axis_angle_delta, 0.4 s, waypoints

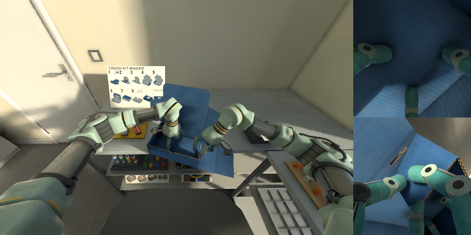R 420 -105 907, -13 49 -86, 3 87 49, 19, tips 0 -16 147, 19 -8 145, -10 13 146. L 508 25 866, 1 1 -100, 70 71 2, 63, tips 0 47 146, 35 -14 144, -29 -18 144. Base. Head 0 42. Camera 105 -1 1411, 74 0 -67, 0 -100 0

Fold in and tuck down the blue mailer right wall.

right position: 4.0 -6.6 2.5; rotation: 0.58 -0.25 -0.77 17.9; gripper: 2.3; thumb: 0.0 0.0 0.0; index: -0.5 3.3 0.4; middle: -0.4 -0.9 -0.1
left position: -0.4 -0.3 -1.3; rotation: -0.40 0.92 -0.04 1.2; gripper: 4.9; thumb: 0.0 -1.2 -0.1; index: -0.7 -0.3 0.1; middle: 0.1 0.1 0.0
base: 0.0 0.0 0.0
